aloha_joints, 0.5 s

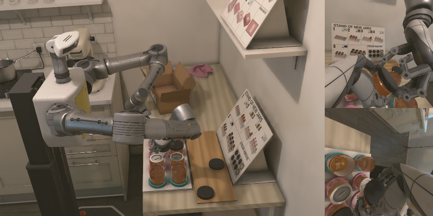R joints 98 61 -109 100 -38 76 -17, 484 -123 179, -9 70 -70, -78 -49 -39, 65, tips 12 11 134, 26 93 135, 7 92 135, -11 46 60. L joints 91 37 -85 129 -146 72 -33, 481 -95 152, 8 -64 -77, -99 -13 0, 62, tips 12 -11 134, 25 -90 135, 7 -90 135, -11 -46 60. Torso joints 718. Base. Camera 539 -1391 1101, -3 86 -50, 100 1 -5
[1.588, 0.640, -1.482, 2.253, -2.548, 1.263, -0.580, 0.60, 0.012, -0.011, 0.134, 0.025, -0.090, 0.135, 0.007, -0.090, 0.135, -0.011, -0.046, 0.060, 1.709, 1.070, -1.908, 1.737, -0.666, 1.320, -0.299, 0.63, 0.012, 0.011, 0.134, 0.026, 0.093, 0.135, 0.007, 0.092, 0.135, -0.011, 0.046, 0.060, 0.718, 0.000, 0.000, 0.000]

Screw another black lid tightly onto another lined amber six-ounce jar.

[1.591, 0.642, -1.480, 2.257, -2.548, 1.266, -0.579, 0.46, 0.014, -0.049, 0.126, 0.024, -0.069, 0.132, 0.007, -0.071, 0.131, -0.011, -0.046, 0.060, 1.569, 1.097, -2.002, 1.682, -0.124, 1.322, 0.181, 0.48, 0.014, 0.049, 0.126, 0.024, 0.072, 0.133, 0.007, 0.073, 0.132, -0.011, 0.045, 0.061, 0.716, 0.000, 0.000, 0.000]
